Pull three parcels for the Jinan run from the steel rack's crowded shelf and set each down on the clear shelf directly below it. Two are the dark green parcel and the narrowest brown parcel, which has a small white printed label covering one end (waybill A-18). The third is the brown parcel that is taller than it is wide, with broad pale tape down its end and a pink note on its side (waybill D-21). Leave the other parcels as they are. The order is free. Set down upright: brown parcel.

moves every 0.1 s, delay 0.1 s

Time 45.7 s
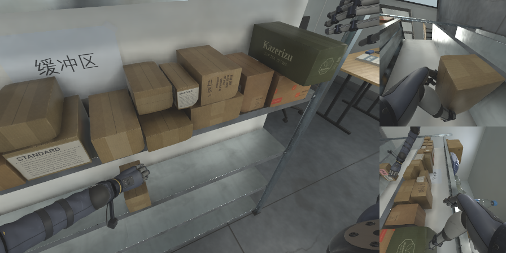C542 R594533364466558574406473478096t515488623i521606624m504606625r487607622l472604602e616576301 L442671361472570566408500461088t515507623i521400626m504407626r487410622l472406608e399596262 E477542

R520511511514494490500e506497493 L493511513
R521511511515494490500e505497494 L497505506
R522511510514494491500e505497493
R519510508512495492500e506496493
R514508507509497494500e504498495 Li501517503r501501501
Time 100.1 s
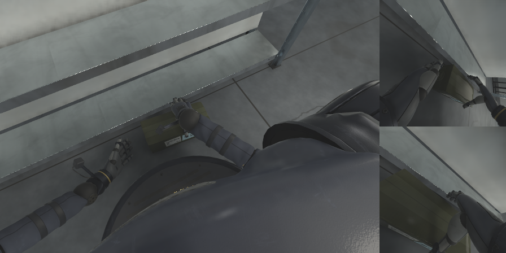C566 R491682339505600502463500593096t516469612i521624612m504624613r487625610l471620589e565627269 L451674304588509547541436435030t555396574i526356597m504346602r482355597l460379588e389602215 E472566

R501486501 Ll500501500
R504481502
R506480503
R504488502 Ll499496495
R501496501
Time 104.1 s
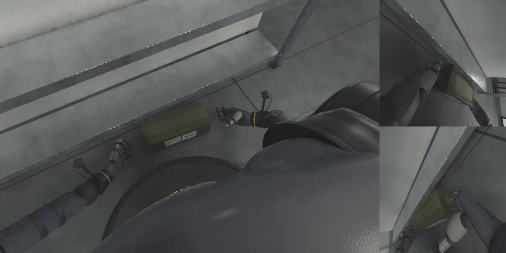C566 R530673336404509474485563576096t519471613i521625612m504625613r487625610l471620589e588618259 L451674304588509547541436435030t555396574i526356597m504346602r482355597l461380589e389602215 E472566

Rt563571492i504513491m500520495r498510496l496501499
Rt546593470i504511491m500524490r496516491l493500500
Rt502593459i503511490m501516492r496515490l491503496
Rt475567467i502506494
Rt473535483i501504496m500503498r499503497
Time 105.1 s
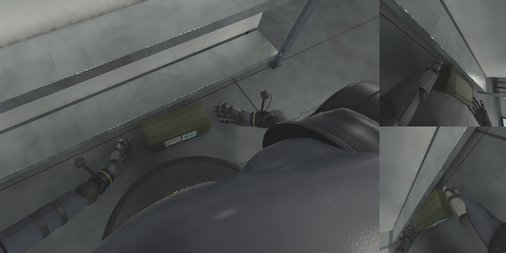C566 R528673335404509474485563576029t556604575i527643597m504653602r483645598l460621588e587619258 L453674305588509547541436435030t555396574i526356597m504346602r482355597l460379588e391604215 E472566

R484500494l500500499 L520499509
R485500494t501500500 L519499509
R487499495l499503496 L516499508
R490500496t501500500 L512499506
R493500497 L510499505
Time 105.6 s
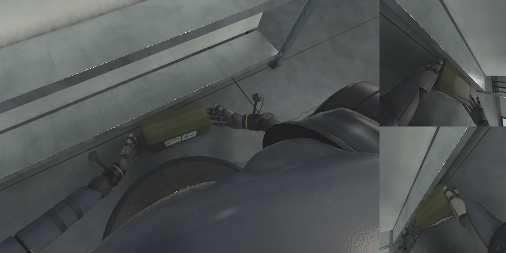C566 R521673332404509474485563576030t557604574i527643597m504653602r483645598l461620589e585619255 L462673309588509547541436435030t555396574i526356597m504346602r482355597l460379588e398610213 E472566

R495500498t499500500 L507500504
R496500498t497501500 L505500503
Rt496501500l500503496
Rt499501500
hold
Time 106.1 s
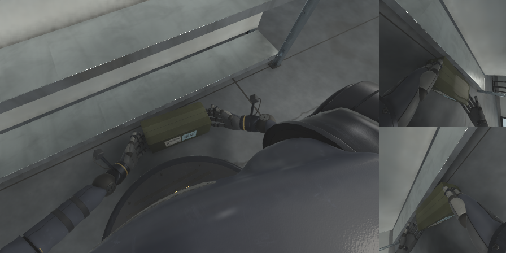C566 R520673332404509474485563576029t554604574i527643597m505654601r483645598l461620588e584620255 L465673311588509547541436435030t555396574i526356597m504346602r482355597l460379588e400612213 E472566

hold
R498500499 L501500500500501500500
R496500498m499499502 L504500501
R493500497m499498503 L505500503
R492500497 L507500503
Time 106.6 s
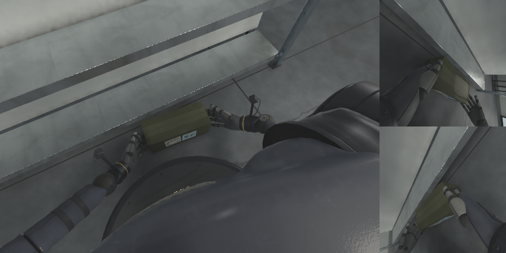C566 R519674331404510475486563576031t556604574i527644596m505656599r483645597l461621588e584620254 L466673311588509546541436434030t555396574i526356597m505345601r482355597l460379588e401613214 E472566

R491500496 L507500503
R491500496i500499501m499495505 L509499502i500503503m500503503
R490500496 L510499502m500504504l500501500
R489500495i500498503m499494507 L511498503i500502502m499504505
R489500495i500498503m499495506r500497503 L512498503i500501500m499503504
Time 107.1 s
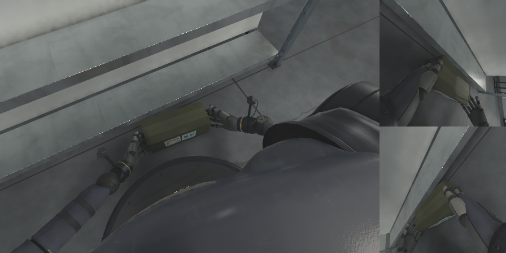C566 R517674331403512477489563577032t556604574i527646594m504657597r483647595l461621588e583620252 L466674312587511548543437436031t555396574i527356596m505344598r483354596l461381590e406616210 E472566

Ri500497504r500496504 Lr499502502l499496495
Rm499493508r500496505 Lm498505506
Rm499493509r499496504
Ri500496505m499492509r499496505 L510496501i499500500m498506507
R490500496m499491510r499495506 L512496501m498506507r499503503
R488500495i500496505m499490512r500496505 L514496502i499502503m498506508
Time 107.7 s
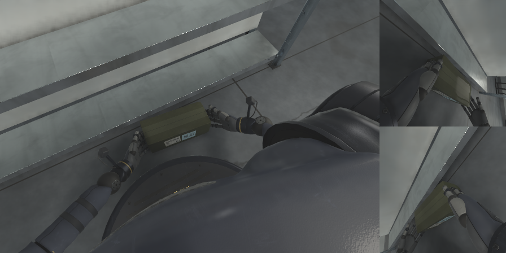C566 R516674331403513478491562578032t556604574i527646595m504657597r482647595l461621588e583620252 L467675312587512548544437436032t555396574i527355594m505344598r483354596l460380588e408617209 E472566

R486499493i500494506m499488513r500495506 L516496503m498507508r499503504
R486499493m500488514r500494507 L517496503m498508510r499503504
R486499493i500494507 L518495504m497508509
R485499492i500494507m500487514r500493508 Li499503504m497509510r499504504
R484499492r500492509l499502497 L519493505i498503504m496509510r498504505
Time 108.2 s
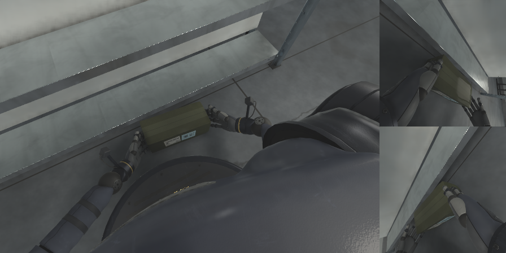C566 R516674331403514480493562578032t556604574i527646594m504657597r482647595l461621588e583619251 L468675312586514549546438436033t555396574i529354594m507343597r484353595l460380588e412619206 E472566

Ri500492509m500486515l499502497 Lm494511512r496506506
R484498492m500485516r500491510l499502496 L515490508i495505507r496507508
R484497491i501491510m500484517 L513487511i494506508r495508509l500498497
R484496491m500483517r501490511l499502496 L511484514m492514517r494508509l500498496
R484495492i501490510m501482518l500502496 L507479520i493509512m491516519l499498496
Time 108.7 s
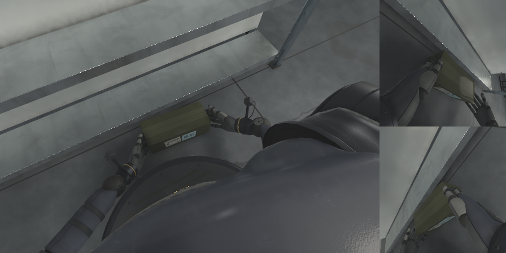C566 R515674331403516481495562578032t556604574i526646594m503657597r481648594l460622586e583619250 L471678308587519545547440435037t555396574i530349586m510339591r485350591l461379588e415620204 E472566

R483494492i501490511l500502496 L504476522i492511514m491518521r493509511l499498496
R483492491i502489511m501481519r502489512l500501496 L500474522i493512516m490520523r494510512l499498496
R483491490m502480520l500501496 L495473522i494514518m490522525r495511513l500499498
R483489491i502488512m502479520r502488513 L493471521504496487500i496516520m491524527r497512514l500498497
R484488491m501478521r502487514l500499500 L494469520i497518521m493525527r499513515
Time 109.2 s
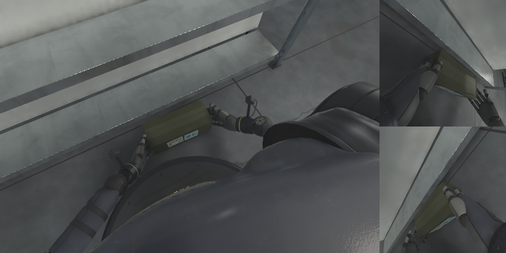C566 R517671331403517482496562578032t556604574i527645595m504657597r482648594l460623583e585618249 L474676308588519543545437437038t555396574i523348585m503338590r478351592l460379588e417621202 E472566

R486486491i501489511m501477521r501486514l500499503 L496466520i498518520m496526526r500513514l500498497
R487485492i501490510m500477521r501486514 L502463520i502517518m498527525r504511512
R489483494i500491508m500478519r500486513 L508459523i506516517m500527523r507510509
R490482494i500493507l500500501 L515459524i507517516m501526522r508510509
R490482494i499494506 L524465517i507515514m502524519r509508508
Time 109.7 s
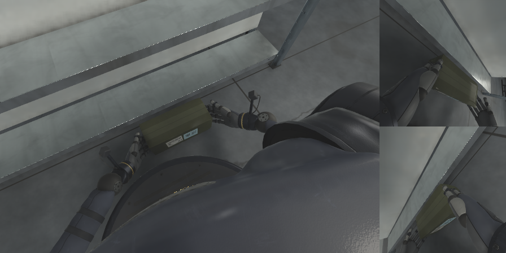C566 R517664332403515480494562578027t556604574i528639601m505652603r483643600l460623585e589616249 L467667312584517551549435441027t555396574i519359599m497349604r475361602l461379588e420621198 E472566

R491482494i500496504m500481516 L532469510i507512511m502521517r509506506
R491482494i500495505m500481516r501491508 L532470510i507511510m502520516r509505505
R490484494i500496504r501492508 L531473509m502520516r506503502
R488487493i500496504m501481516 L529476508i506511510m503519516r507504504
R487490493i500496504m501481516 L527480507i506511509m502519515r507503503
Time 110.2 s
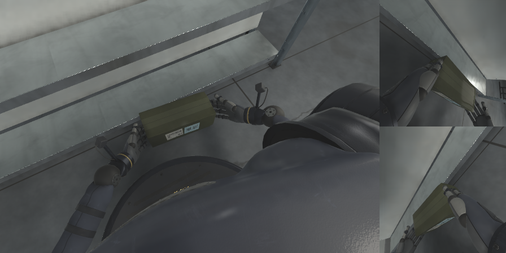C566 R520656333403516481495562578028t556604574i527642599m504653602r482643599l460623585e593614248 L470658314584517552550436441027t555396574i524360601m502349604r480360602l461379588e424623197 E472566

Ri500496504m501481517r501492508 Li506509508m502519516r507504504
Lm500519516r506503503
Ri500496505r502492508 Li503510509r504503503
Rr502492508 L522490504i503510509m498519516r503502502
R485496492m502479519 Li502510509m498519516
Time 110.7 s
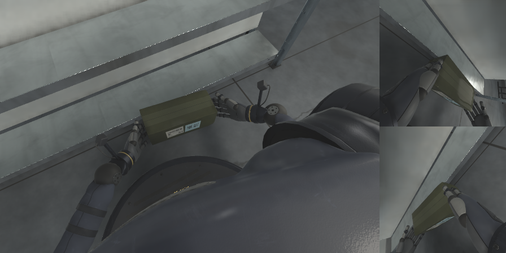C566 R521654333403515481494562578030t556604574i526644596m503655600r482645598l460623585e593613249 L471656315584516552549436441028t555396574i528359600m506347603r485357599l461379588e425623198 E472566

R485494493i501496505e495502509 L522487504i502510508m498519516e482493516
R485491493i501495505m502478520e495498510 L521484504i502510508m498519516r501503503e482490516
R485487493i501494506m502477520r503492508e495495509 L521481504i502509508m497519517r501503503e482486516
R485484492m503477520e495492509 L521478504i501508508r501503503e482484516
R485481492e495489509 L521475504r501503504e482480516
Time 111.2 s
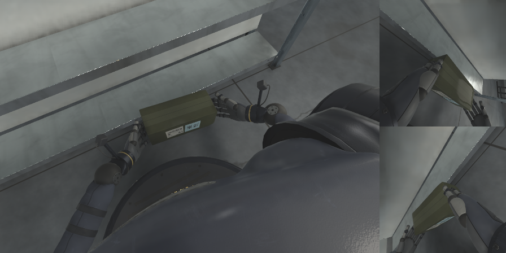C566 R520654333403515481494562578030t556604574i527644597m504655600r482645598l460623585e593613249 L471656315584516552549436441029t555396574i528358598m505346601r484356598l461379588e425622198 E472566

R486479493m502477520e495486509 L521472503i502509508e482477516
R486476493m502476520e495484509 L521469503i502509509m498521519r501504505e482476515
R486473493r502493507e496484508 L521466504m498522519e483476515
R486471492e497483508 L520465504e484477515
R486473492i500495504m502476520e496484508 L521467504m499523520e484476515
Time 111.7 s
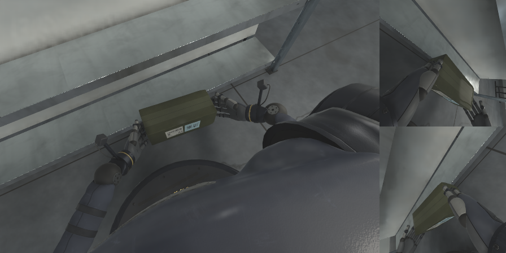C566 R520653333403515481494562578029t556604574i527643597m504654601r482644598l460623585e594612249 L471655315584516552549436440030t555396574i526357597m504345600r482355597l461379588e425622197 E472566

R485476493e495484509 L521469504e483476515
R485478493i500496504r502494506e494485509 L521471504i503509509e483476515
R485478492i500494506e494485509 L521471504m499524520e483476515
R486477492i500495506m502475520e495485508 L521470503e483476515
R486476492497492507500i500494506r502494506e495485508 L521469503m500524521e483476515
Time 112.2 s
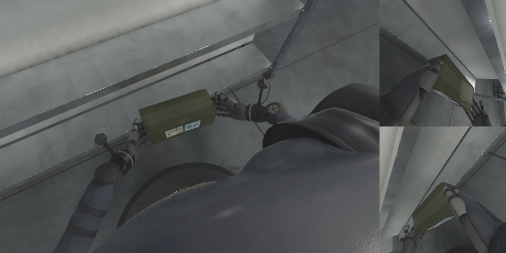C566 R520653333403515481494562578029t556604574i527642597m504654601r483644598l460623585e594612249 L472655315584516552549436440030t555396574i526357597m504345600r482355597l461379588e425622197 E472566

R485475492e495485508 L521469504m500525521e483476515
R485476492i500495505m502475520r502495505e495485509 L520470504i504509508e482476516
R485478492i500495505e495485509 L521471504e482476516
R485477492e495485509 L521470504e483476516
R485476493i499495506r502496504e495485509 L521470504i504509509m500526521e483476515
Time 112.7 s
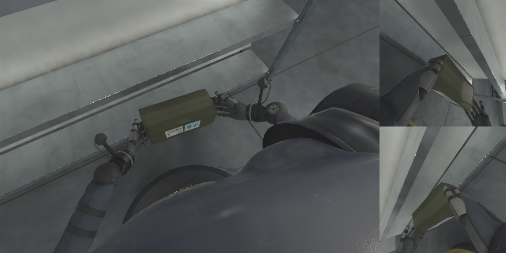C566 R520653333403515481494563578029t556604574i527642598m505654601r483644599l460623585e594612249 L471654315584516552549436441030t555396574i526357597m504345600r483355597l461379587e425622197 E472566

R485477492m502475521e495485509 L521470504m500526522r501505504e483476515
R486478492i499496505r501496504e495485508 L521471504e483476516
R486476492i499497504e495484508 L521469504i503508508m500526522r501504504e483476515
R485476492e495484509 L521469503r501505505e482476515
R485477492e495485509 L521470503m500527521e482476515
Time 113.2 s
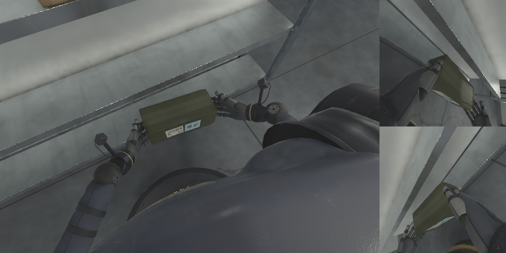C566 R520652333403515481494563578030t556604574i527644597m504655600r482645597l460623585e594612249 L472654315584516552549436440030t555396574i527357598m504346601r483356598l461378587e425622197 E472566

R486478492m502473523e495485509 L520471504r501505506l499498497e482476516
R486478492i499495506e495485509 L520470504i503507507r501505506l499497496e483476516
R485476492e495484508 L521469504e483476515
R485476492i499494506e495484508 L521469504i503506506m501526521r501503503e483476515
R485476492i499492508e495484508 L521468504i503505506r501502503l500499498e483476515
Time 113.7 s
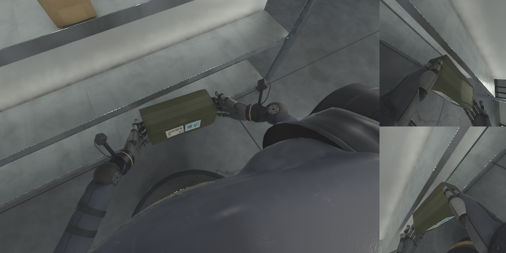C566 R520652333403515481494563578030t556604574i527644597m504655600r482645597l460623585e594612249 L471654315584516552549436441029t555396574i527358598m504347602r482357599l460377585e425622197 E472566

R485477492i500493507r502495506e495485509 L521470504r501502502l500499498e483476515
R485476492i500496503m502473522e495485509 L521470504i503506506e483476515
R486477492i500496503m502473522e495485509 L521470503i503505506r501502503e482476515
R486477492e495485509 L521470503r501503503e483476515
R485477492i500497504e495485509 L521470504i503505505e483476515
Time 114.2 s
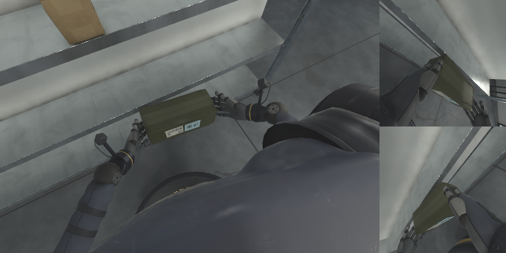C566 R520653333403515481494563578029t556604574i527643597m504654601r482645598l460623585e594612249 L472654315584516552549436440030t555396574i527356597m504345601r482354597l460378586e425622197 E472566

R485477493i500497503e495485509 L520470504m501528523r501507507e483476516
R485477492i500497504m502473522e495485508 L520470504m501528523r501503502e482476516
R486477492i500495505e495485508 L521470503i503505505m501528522e483476515
R485476492i500495506m502473522r501495505e495485508 L521470504i503505504r501502501e483476515
R485477492e495485508 L521470504r501502500e483476516
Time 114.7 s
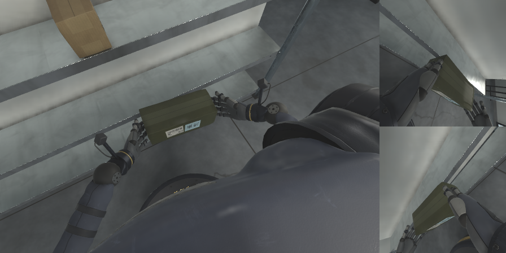C566 R521653333403515481494563578030t556604574i527643597m504655601r482645598l460623585e594612249 L471654315584517552549436440029t555396574i527358598m504347602r483356599l460378586e425622197 E472566

R485477492e495485508 L521470504i503504504e483476516
R485477492i500496505e495485508 L521469504i503505505r501502500e483476515
R486476492r501496504e495485508 L521469503i503505505r501504502e483476515
R486477492e495485508 L521471503i503505505e482476515
R485480492i500496504e494486508 L521474503r500502502l500499498e482476516
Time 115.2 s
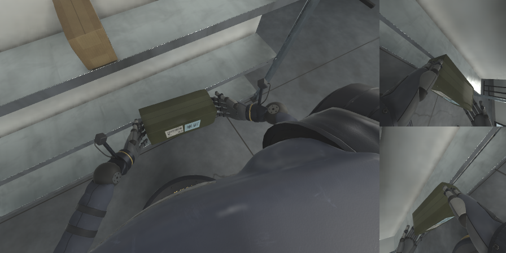C566 R520653333403515481494563578030t556604574i527644597m504654601r482644598l460623585e594612249 L472654315584516552549436440030t555396574i527357597m504346601r483356597l460378586e425622197 E472566

R485484492i500497504e492487509 L520477504i502505505r500501501l499498497e482477517
R485487492i500496504e493492509 L520480504m502529523r500502503e482482517
R486490492i500496504e494497508 L521484504r500502503e482488516
Ri500494505m503473521 L521487503r500502504e482493516
Ri500496504 Lr500503504
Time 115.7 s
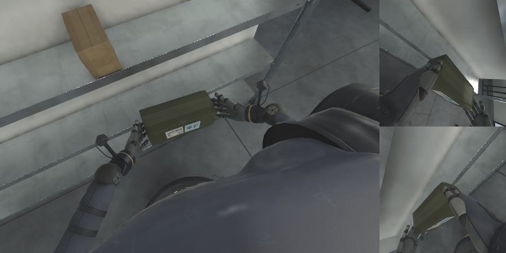C566 R521655333403515481494563578030t556604574i527643597m504654601r482644598l460623585e593614249 L472656315584516552549436440030t555396574i527357597m504346601r483356597l460378587e425623198 E472566

hold
R485496493 Lr500504504
Ri500495505m503473522
Li501505505r500503504
hold
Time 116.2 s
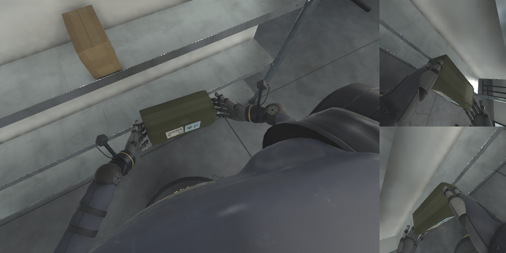C566 R520655333403515481494563578029t556604574i527643597m504654600r482645597l460623585e593614249 L472656315584516552549436440030t555396574i527357597m504346601r482356597l460378587e425623197 E472566

R485495492i500495506m502472523 L521489504i501505506m503530523
R486492492e496501508 L521486504r500502503e482493516
R486488492e495496508 L521481504i502505505e482487516
R485484492i500496505e495491509 L521477504i502504505e482482516
R485481492e495488509 L521473504r500502502e482479516
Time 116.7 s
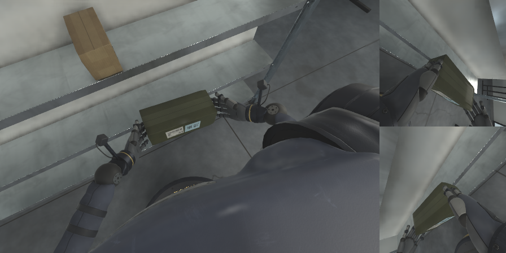C566 R520654333403515481494563578030t556604574i527644597m504655600r482645597l460623585e593613249 L471656315584516552549436441030t555396574i527357597m504346601r482355598l460378586e425623198 E472566

R486477492e495485508 L521469504r500501502e482477516
R486473492i500496504e496483508 L521465503i501507507e483476515
R485471492i500497504r501496505e497483508 L521464503i501508508l500498497e483476514
R486474493i500496504e496484509 L521467503i502504504l500498498e483476515
R486475493m503471523e496484508 L521469504i502505504r500502502l500499498e483476515
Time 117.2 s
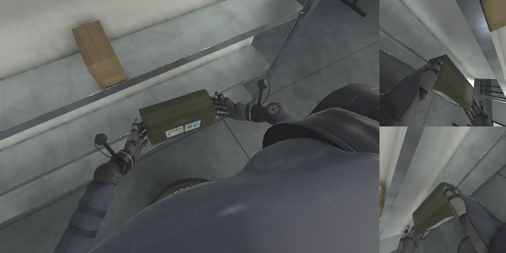C566 R520653333403515481494563578030t556604574i527644596m504655600r482645597l460623585e594613249 L472654315584516552549436440030t555396574i527357598m504346601r482355597l460378586e425623197 E472566

R485475492e495484508 L520470504i501504504e483476516
R485476492i500495505e495484508 L520469503i501504503l500498498e482476515
R486477492e495485508 L521470503e482476515
R486477492m502471523e495485508 L521470503m504530523e483476515
R486477492r501496504e495485508 L521471504i501503504e482476516
